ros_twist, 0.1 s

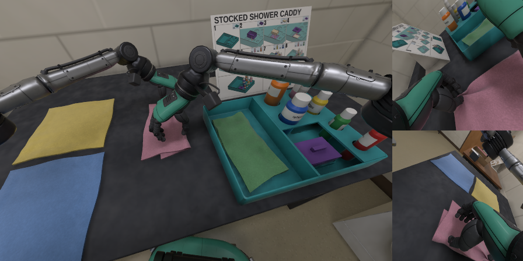R 437 110 56, 1 -2 -100, -35 94 -2, 49, tips 15 15 124, 21 79 125, 4 79 125, -13 80 122, -28 82 109. L 608 150 28, 0 -1 -100, -35 94 -1, 3, tips 16 -39 124, 22 -57 125, 4 -57 126, -12 -51 122, -28 -53 109. Base. Head 6 37. Camera 180 9 388, 64 8 -77, 10 -100 -2

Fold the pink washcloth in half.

right_twist: {linear: {x: -0.045, y: 0.106, z: 0.009}, angular: {x: -0.07, y: -0.02, z: 0.00}}
right_gripper: {position: 0.049}
right_thumb: {thumb_x: 0.000, thumb_y: 0.000, thumb_z: 0.000}
right_index: {index_x: 0.000, index_y: 0.000, index_z: 0.000}
right_middle: {middle_x: 0.000, middle_y: 0.000, middle_z: 0.000}
right_ring: {ring_x: 0.000, ring_y: 0.000, ring_z: 0.000}
right_little: {little_x: 0.000, little_y: 0.000, little_z: 0.000}
left_twist: {linear: {x: 0.000, y: 0.000, z: 0.000}, angular: {x: 0.00, y: 0.00, z: 0.00}}
left_gripper: {position: 0.000}
left_thumb: {thumb_x: 0.000, thumb_y: 0.000, thumb_z: 0.000}
left_index: {index_x: 0.000, index_y: 0.000, index_z: 0.000}
left_middle: {middle_x: 0.000, middle_y: 0.000, middle_z: 0.000}
left_ring: {ring_x: 0.000, ring_y: 0.000, ring_z: 0.000}
left_little: {little_x: 0.000, little_y: 0.000, little_z: 0.000}
cmd_vel: {linear: {x: 0.000, y: 0.000}, angular: {z: 0.00}}
head: {pan: 0.00, tilt: 0.00}
